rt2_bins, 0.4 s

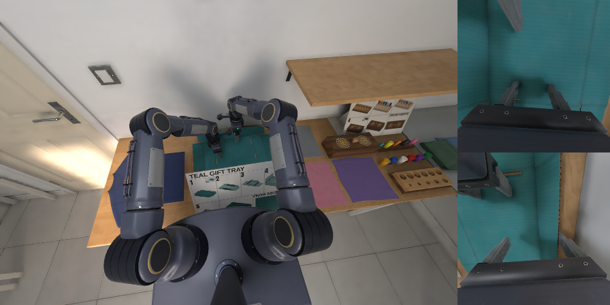R 634 -131 57, -4 0 -100, 100 3 -4, 100. L 548 -30 17, 0 -21 -98, -100 0 0, 61. Base. Head -8 58. Camera 42 -10 809, 52 -7 -85, -14 -99 0

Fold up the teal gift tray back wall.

0 111 124 134 128 128 128 23 128 128 128 128 128 128 116 128 128 128 128 128
